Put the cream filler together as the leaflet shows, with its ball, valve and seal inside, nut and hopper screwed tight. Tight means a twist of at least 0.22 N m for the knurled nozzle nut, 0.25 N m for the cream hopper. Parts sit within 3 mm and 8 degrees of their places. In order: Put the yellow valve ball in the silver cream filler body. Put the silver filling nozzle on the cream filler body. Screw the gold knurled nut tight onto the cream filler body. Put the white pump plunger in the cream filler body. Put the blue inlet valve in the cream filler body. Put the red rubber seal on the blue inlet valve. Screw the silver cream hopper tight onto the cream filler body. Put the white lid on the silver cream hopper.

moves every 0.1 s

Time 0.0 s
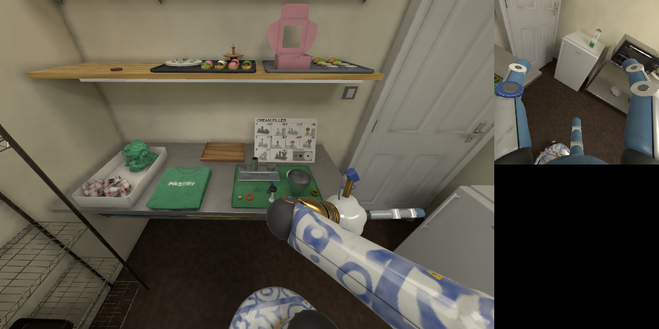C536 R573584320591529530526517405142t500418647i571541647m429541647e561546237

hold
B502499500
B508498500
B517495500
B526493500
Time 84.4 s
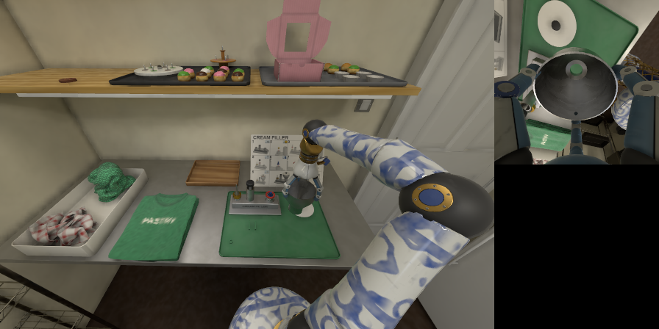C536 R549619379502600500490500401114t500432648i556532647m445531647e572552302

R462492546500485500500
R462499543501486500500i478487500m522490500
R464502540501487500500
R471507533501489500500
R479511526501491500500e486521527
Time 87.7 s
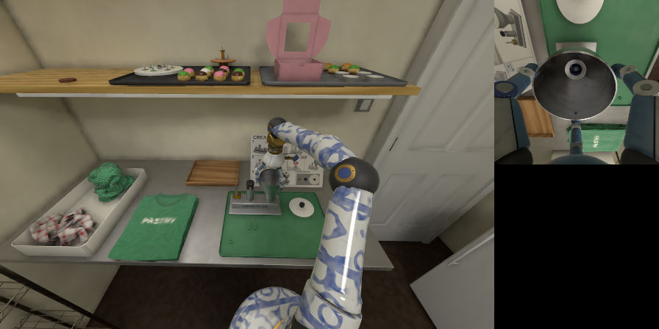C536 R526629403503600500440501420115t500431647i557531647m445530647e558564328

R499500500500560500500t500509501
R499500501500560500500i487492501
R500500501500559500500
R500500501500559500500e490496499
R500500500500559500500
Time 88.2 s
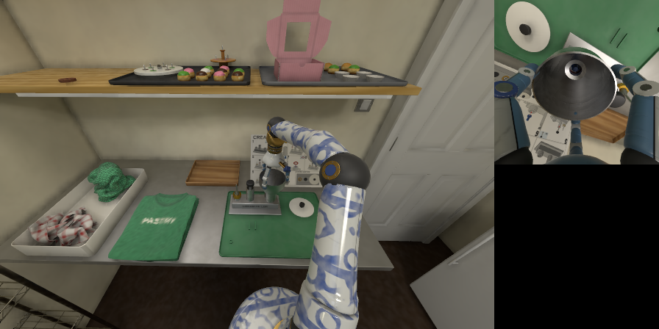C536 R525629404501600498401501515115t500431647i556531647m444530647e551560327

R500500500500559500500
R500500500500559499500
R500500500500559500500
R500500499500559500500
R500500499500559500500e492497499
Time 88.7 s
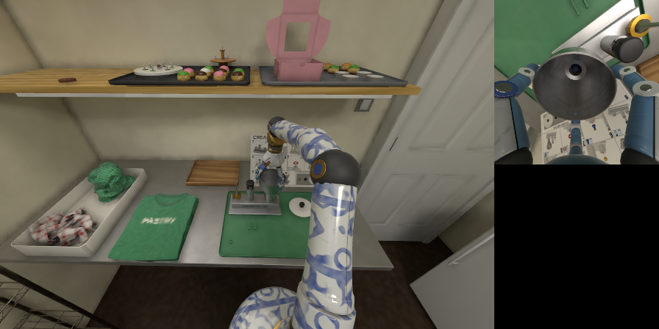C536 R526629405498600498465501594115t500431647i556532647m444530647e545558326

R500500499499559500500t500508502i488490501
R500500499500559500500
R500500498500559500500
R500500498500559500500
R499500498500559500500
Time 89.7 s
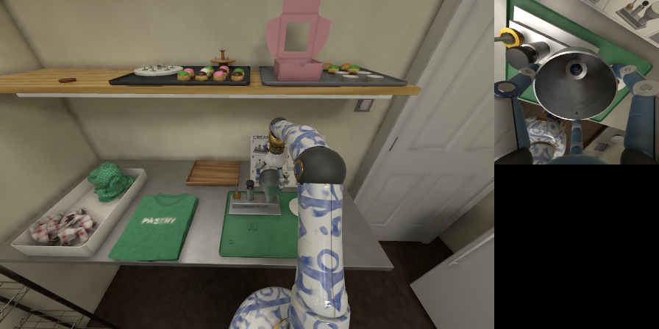C536 R528629404499600503598501478115t500432648i558531647m446532647e535554324

R498500499500552500500
R498501499500542500500t500505501i489493501m508494501
R499500499500525500500t500502500i497498500m503498500
R499499500t500499500i501500500m500501500
R499499500500501500500i501501500m499501500
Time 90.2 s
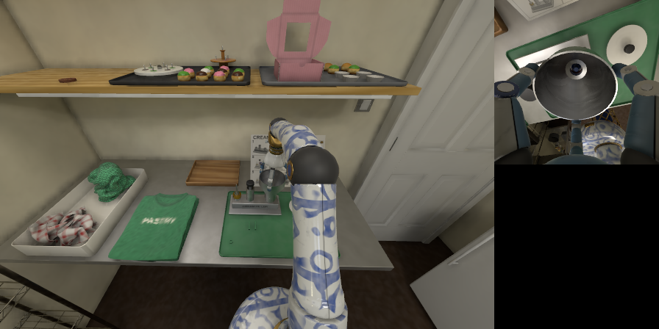C536 R528629403501600503567502426117t500431648i559532647m445532647e532554323

Rt500498500i501501500m498501500
Rt500498500i502501500m498501500
Rt500495500i505503500m494503500
Rt500491499i510507500m489506500
Rt500490499i510507500m488507499
Rt500494499m491505499
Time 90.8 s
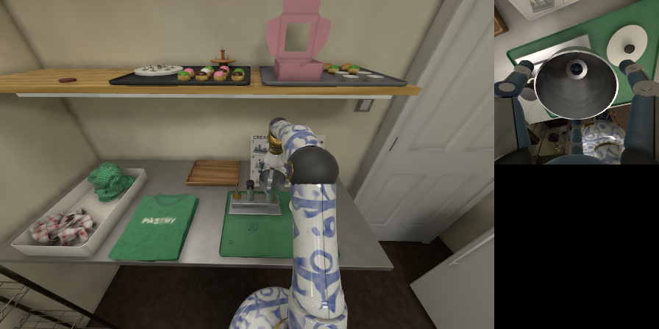C536 R527629403501600503567502426142t500420647i570539647m433538647e532554323

hold
hold
R500499500500484500500t500504500i497499500m502499500
R500499500500467500500t500506500i495498500m505498500
R500499501500454500500m504498500
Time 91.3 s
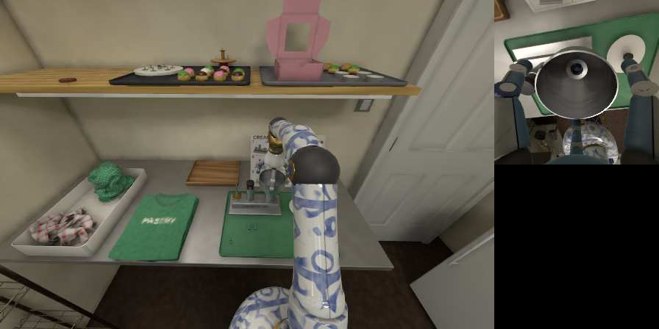C536 R527629403500600503582502443141t500422647i569539647m432539647e533554323

R500500501500447500500t500501501i498499501m502499501e511502501
R500500500500443500500t500505501i494496502m506496502
R500500499501442500500t500500501i498499500m502499500
R499500500501443500500t500504501i494496501m506496501
R500500500500443499500t500498499i502502499m497502499
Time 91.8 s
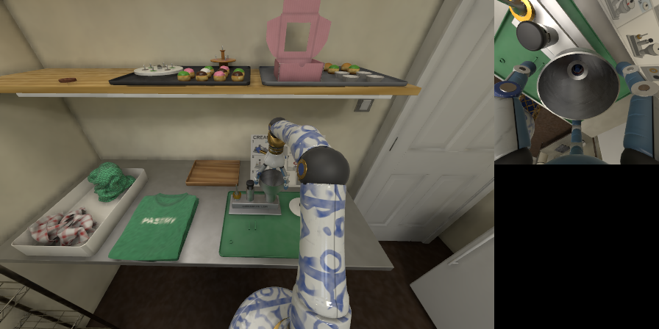C536 R527629404498600503592501538130t500425648i563536648m437536648e538554324

R500500500500443499500i503502499m497502499e512503502
R500500500500442500500
R500500500500442500500
R500500501500443500500
R500500501499443500500
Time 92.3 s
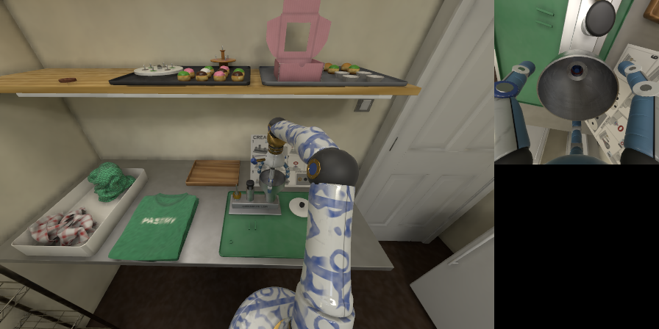C536 R526629404498600500514500599136t500424647i566538647m434538647e543556324

R500500501499443500500
R499501500500443500500
R499500500500444500500t500504500i499499500m502499500e513505502
R500499500500450500500t500510500i494496500m507496500
R501500500500459500500t500512500i491494500m510494500
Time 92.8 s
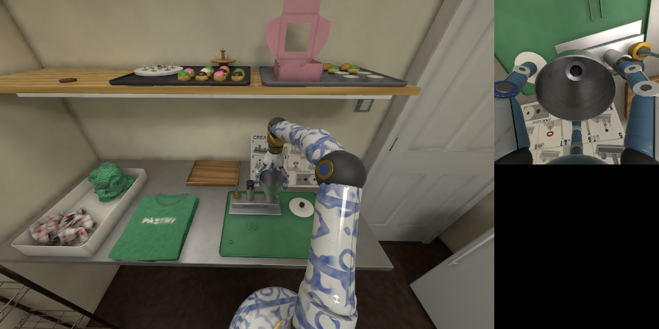C536 R525629404499600498425501566129t500429647i564537647m437537647e549559326

R500500500500475500500t500509500i491495500m509494500
R500501500t500499500i491495499m509495499
Rt500496501i499500501m503498501
R500500500500503500500t500502502i495498502m507495502
R500500499500516500500t500508502i489494502m513493502
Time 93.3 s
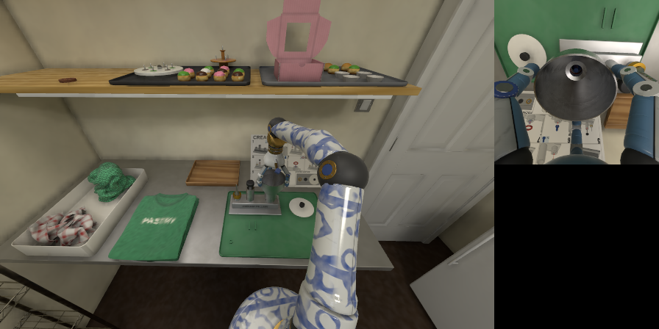C536 R525629404500600498413501548117t500431647i557532647m443533647e550559327

R500500499500532500500i488493501m514492501
R500501500500546500500
R500501500500554500500
R500501499500558500500i489495501
R500501499500559500500e492497498
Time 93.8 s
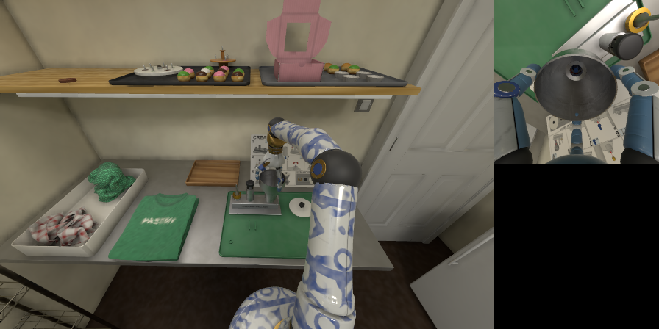C536 R526630405498600499474501596115t500433648i555532648m443533647e545557325

R500500499500559500500
R500500499500558500500m514491502
R499500499500558500500i489494501
R499500499500558500500
R499500499500558500500m513490501
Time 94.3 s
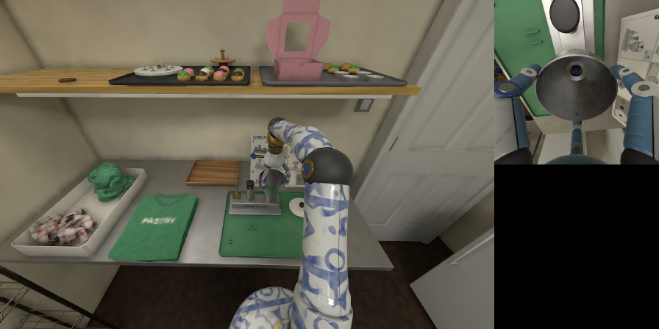C536 R526629405498600501570501571115t500434648i555532648m444534647e539556325

R499500499500558500500
R499500499500558500500i488493501
R499500499500558500500i488494501e493498499
R499500499500558500500
R499500499500558500500
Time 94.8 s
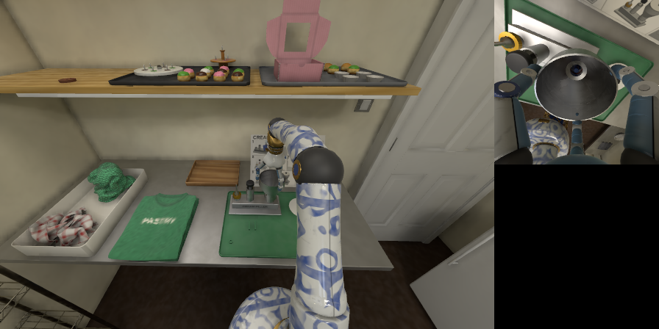C536 R527630404500600502597501475115t500433648i556532648m444534647e535555324

R499500499500558500500m512490501
R498500499500557500500
R498500499500551500500
R498500499500542500500t500505501i490496501m509493501
R498499500500525500500t500502500i497499500m503498500
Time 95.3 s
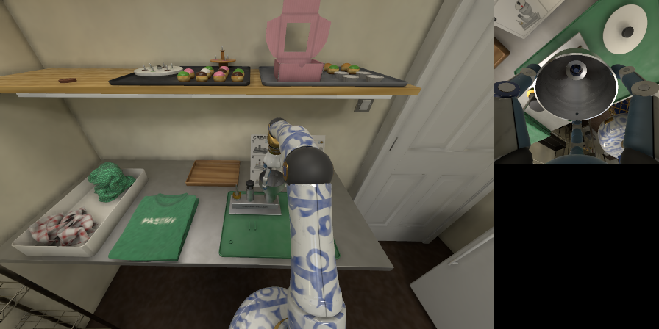C536 R527630403502600501537500407115t500433648i556531648m444533647e529555324

R499499500500510500500t500499500i500501500m499500500
Ri501501500m499501500
R499499500t500498500i501501500m498501500
Rt500498500i501501500m498501500
Rt500495500i505503500m494503500
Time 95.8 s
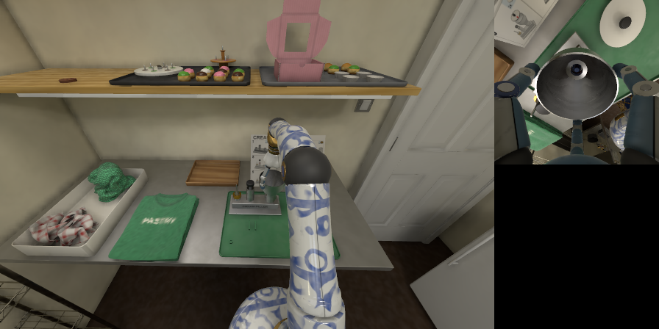C536 R527630403502600501529500404121t500430648i559533647m442535647e529555324

Rt500490499i512508499m489505500
Rt500490499m489505500
Rt500493499
Rm497501500
hold
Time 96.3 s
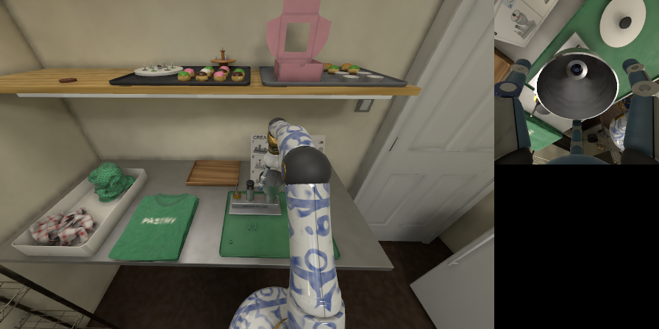C536 R527630403502600501529500404142t500418647i571541646m430541647e529555324

R500499500500494500500t500506500i495497500m504498500
R500499500500479500500t500506500
R500499500500463500500m503498500
R501499500500452500500t500502501i497498501m502498501e511500499
R500499500500446500500t500499500i499500500m500500499
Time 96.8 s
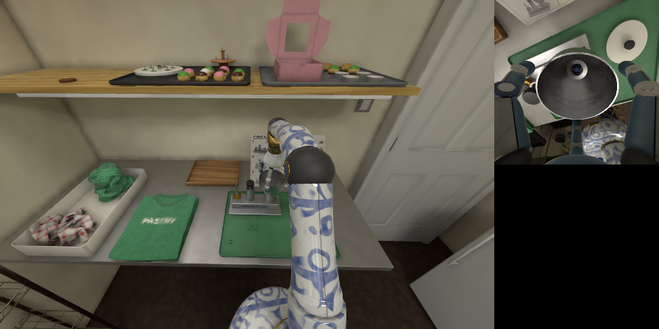C536 R527629404501600502569500427136t500424647i566538647m434538647e531555324

R500500500500443500500t500501501i496498501m503499501
R500500499500443500500t500506501i491495502m508496502
R501500499500443500500t500500499i502501500m499500500
R500500499500443501500t500498499
R499500500500442501500m496502498
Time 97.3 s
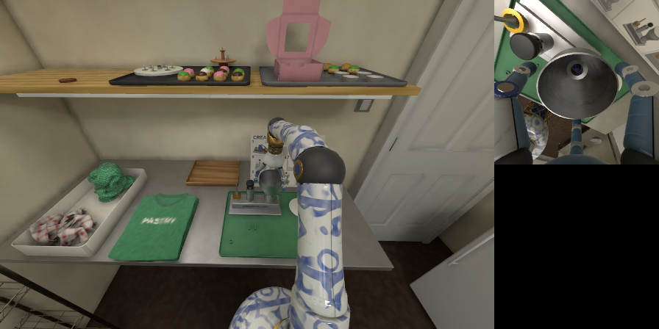C536 R527629404499600502598501521132t500425647i564537648m436537648e536555324

R500500501500442500500i502501499e513503502
R500500501500443500500
R500500500500443500500
R500500500500443500500
R500500500500443500500
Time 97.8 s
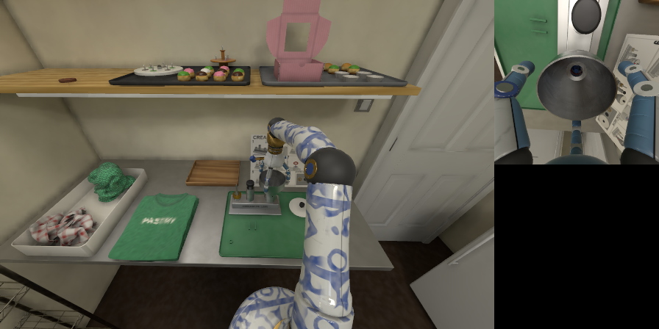C536 R526629405498600501531500595136t500424647i566538647m434538647e542556325

R500501500499443500500
R500501500499443500500e513506503
R500500500500443500500
R501499500500445500500t500506500i496498500m504498500
R500500499500452500500t500511500i491495500m509495500
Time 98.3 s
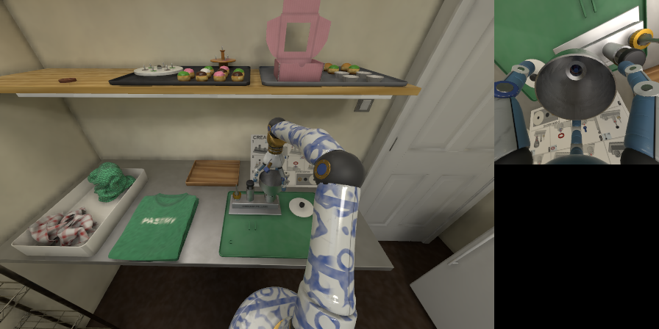C536 R525629404499600498435501576133t500425647i565537647m435537647e548558326

R500500500500464500500t500512500i490494500m510494500
R500500500500480500500t500508500i490494500m510494500
R500501500t500498500i499500500m502499500
Rt500499501i496498501m507496501
R500500500500507500500t500504502i491495502m512493502
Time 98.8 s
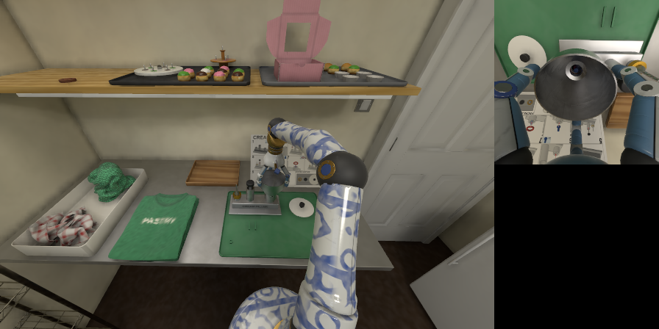C536 R525630404500600498413501550118t500432647i556533647m442533646e549559326

R500500500500522500500t500507502i487493502m514492502
R500500499500537500500
R500501499500548500500e493497498
R500501499500555500500i489494501m514492502
R500501499500558500500
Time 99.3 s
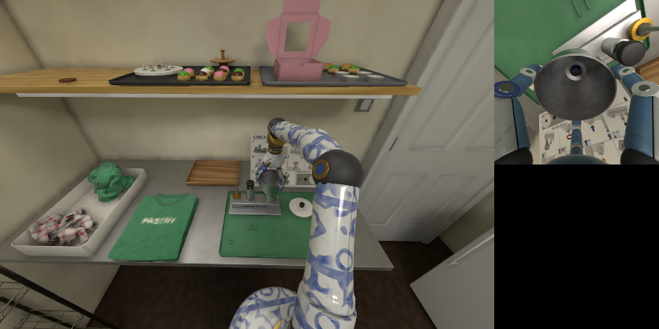C536 R526630405498600499463501593115t500433648i555532648m443533647e546557326

R500501499500559500500
R500501499500558500500
R500501498500558500500
R499501498500558500500m514491501e492497498
R499501498500558500500
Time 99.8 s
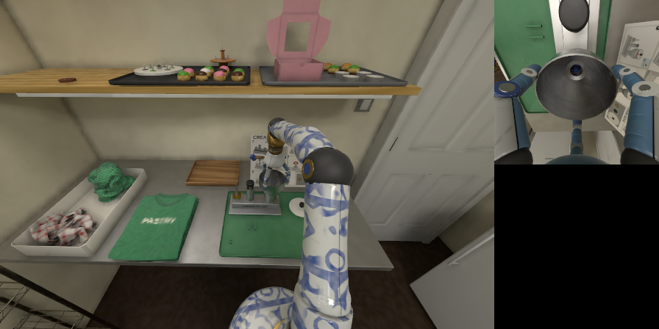C536 R527630405498600501562500579115t500434648i556532647m443534647e540556325

R499501499500558500500i487493501m513490501
R499501499500558500500
R499501499500558500500
R499501499500558500500m512490501
R498501499500558500500i486494501
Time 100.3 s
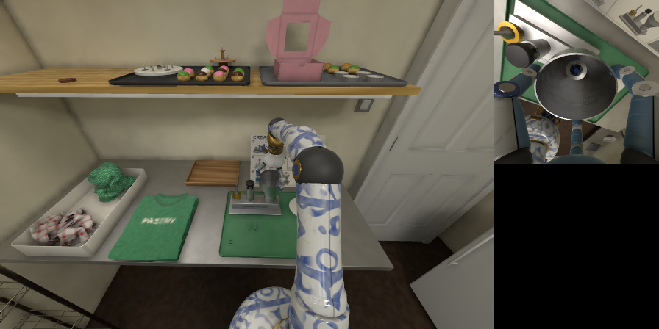C536 R527630404500600502599500486115t500434648i556532647m444534647e535555324

R498501499500558500500
R498501500500557500500e492499499
R498501500500555500500
R498501500500549500500
R498501500500538500500i485497501m510488501
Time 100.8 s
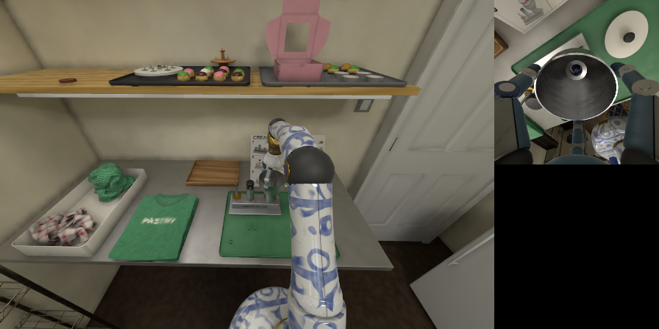C536 R527630404502600501544501410115t500433648i559528647m445535647e530555324

R498500499500521500500i482502501
R498499500500508500500
Ri484498501m507488501
hold
Ri486496501m509491501
Rt500503501i492499502m503494502
Rt500494501i502504502m495499502
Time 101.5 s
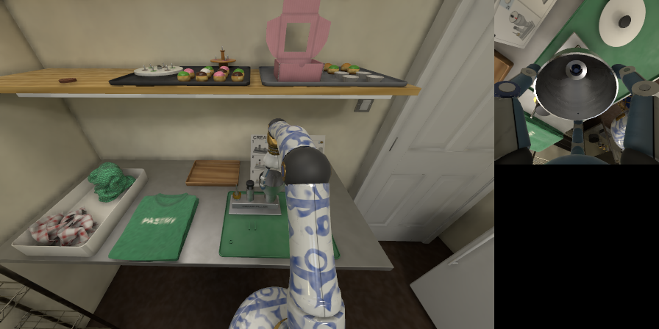C536 R527630403502600501527500404116t500433648i557532648m445535648e529555324

Rt500489500i511508500m490502501
R499500500t500489499i510506499m486506499
Rt500493499i510505498m488506498
Rt500494498m493504498
hold
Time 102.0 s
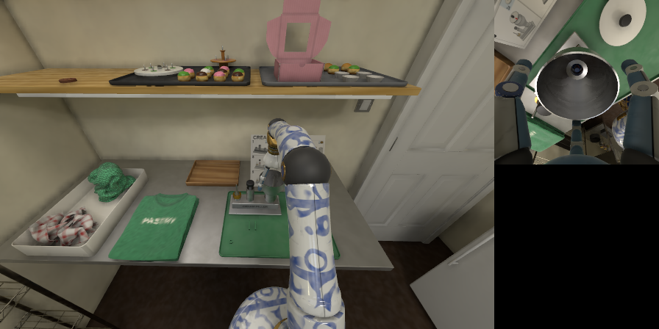C536 R527630403502600501526500403142t500419647i570541647m430541647e529555324

Rt500498499
R500497500
R501489500500499500500t500501500
R505482500500497500500
R514478499500492500500
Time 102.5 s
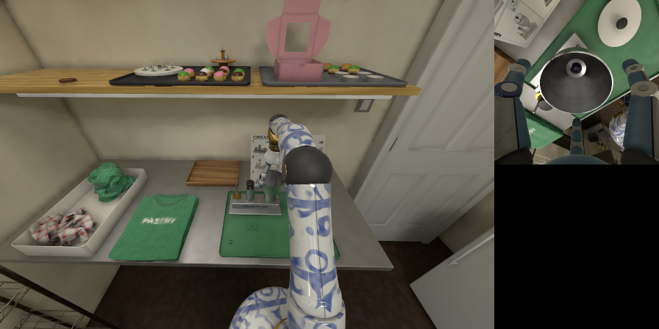C536 R528625403502600501529500404142t500418646i570541647m429541646e529554323

R525481498500486500500t500505500i497498500m504498500
R539489497500478500500t500510500i492495500m509495500
R550497496500472500500t500512500i490494500m510494500
R558500494500468500500t500510500i491495500m510494500
R557503493500468500500t500507500i491495499m510494500
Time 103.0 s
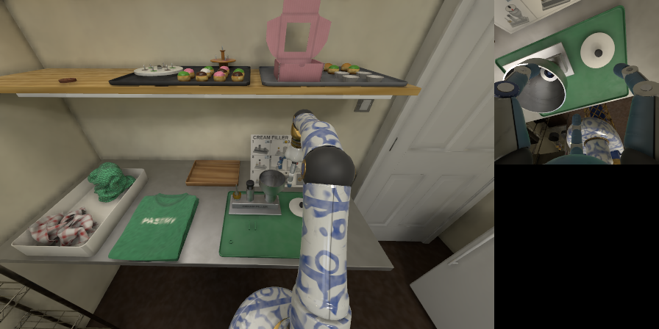C536 R551621402501600502568501427119t500432647i559534647m442534647e539553322

R551508494500472500500t500505500i491495500m510494500
R541517496500477500500t500505500i491495500m510494500e523506501
R529528498500484499500t500506500i490494500m510494500
R518537499500491499500t500507500i490494500m510494500
R507542501t500508500i490494500m510494500
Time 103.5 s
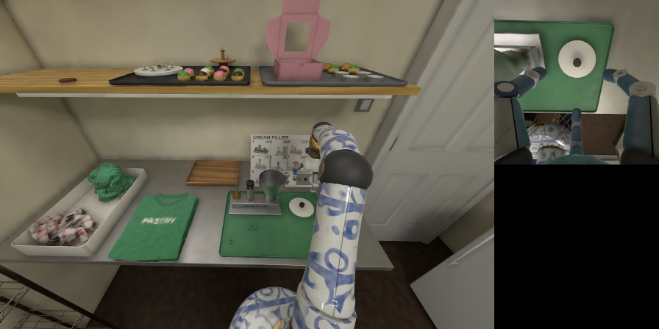C536 R568635401500600502588501452090t500442647i544526647m457525647e549556323

R502544501500499500500t500508500i490494500m510494500
R499544501t500509500i490494500m510494500
R499543501t500508500i489494500m511494500
R499540500t500510500i489494500m510494500
R499534499t500512500i495497500m505497500
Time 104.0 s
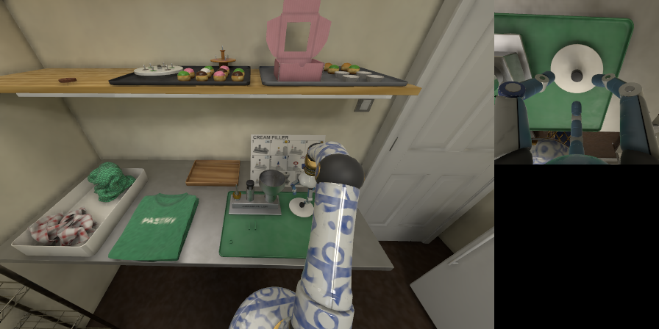C536 R568657401500600502588500452057t500456647i529517647m472516647e550562329

R499523499t500512500i495497500m504498500
R499513500t500512500
R500505500t500502499i493496498m506497498
Rt500501500i499499500m501500500
Rt500502500i499499500m501500500
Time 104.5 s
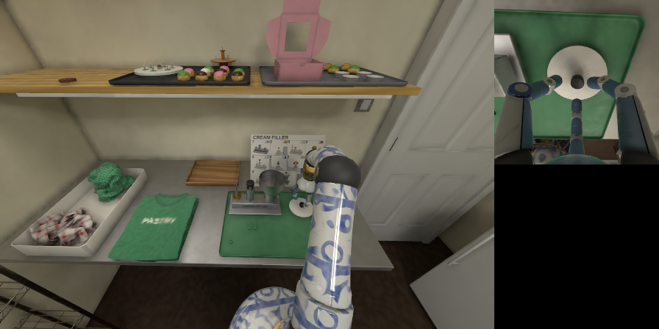C536 R568662401500600502588501452043t500466647i524514646m476514646e550564331

Rt500507499i496498499m504498499
R500500500t500503500i501501500m499501500
hold
hold
hold
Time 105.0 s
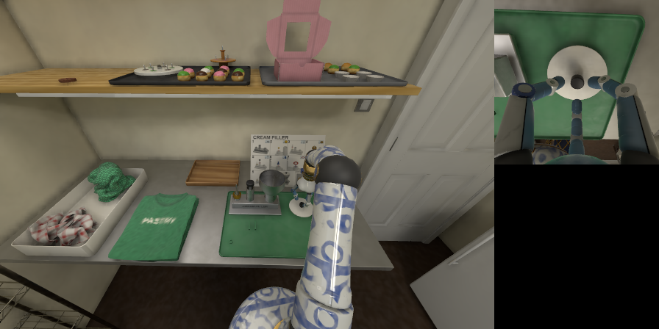C536 R568662401500600502588501452042t500470647i525514646m475515646e550564331

R500503500
R501507500
R501513500
R501516500
R500515499e505505503
